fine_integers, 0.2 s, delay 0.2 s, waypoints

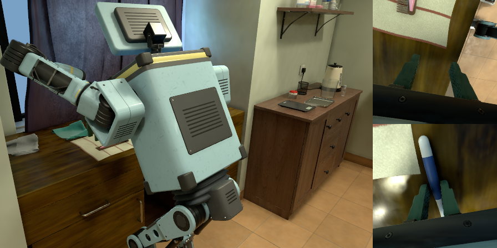R 642 -153 773, 0 0 -100, 99 12 0, 20. L 373 154 874, 1 1 -100, -100 2 -1, 50. Base. Camera -731 745 1399, 63 -69 -36, -73 -69 4
64244,-15324,77317,20851,23477,1,2017,37283,15379,87411,-21966,22336,-15,5008,0,0,0

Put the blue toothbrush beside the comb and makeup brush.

64223,-15320,77318,20861,23478,-5,1217,37275,15395,87421,-21965,22337,-14,5008,-3,12,2
